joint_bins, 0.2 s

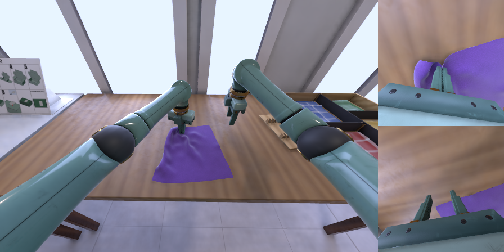R joints 88 18 -51 61 105 -135 -8, 674 -190 86, 7 0 -100, -100 0 -7, 44. L joints 89 -7 -54 34 88 -117 53, 666 34 13, 0 0 -100, -35 -94 0, 2. Torso joints 190. Base. Head 0 42. Camera 219 0 449, 74 0 -67, 0 -100 0

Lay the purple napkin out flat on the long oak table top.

128 128 128 128 128 128 128 103 128 128 128 129 129 127 129 4 128 128 128 128 128 128
